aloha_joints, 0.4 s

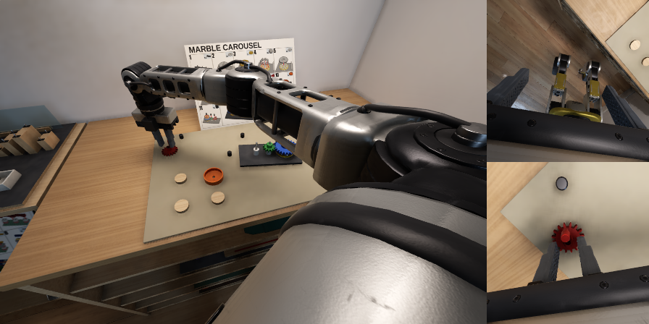R joints 82 21 -84 46 -98 88 80, 601 -210 848, 0 -1 -100, -82 -58 1, 28. L joints 121 40 -81 114 125 -105 80, 317 128 1114, 0 0 -100, 0 -100 0, 110. Torso joints 355. Base. Head -46 46. Camera 96 -58 1230, 49 -50 -72, -72 -70 0
[2.120, 0.694, -1.422, 1.982, 2.177, -1.831, 1.402, 1.00, 1.434, 0.371, -1.462, 0.811, -1.710, 1.531, 1.391, 0.26, 0.355, 0.000, 0.000, 0.000, -0.798, 0.798]

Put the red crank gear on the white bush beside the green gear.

[2.121, 0.694, -1.422, 1.982, 2.177, -1.831, 1.402, 1.00, 1.408, 0.361, -1.468, 0.790, -1.718, 1.500, 1.362, 0.00, 0.355, 0.000, 0.000, 0.000, -0.797, 0.798]
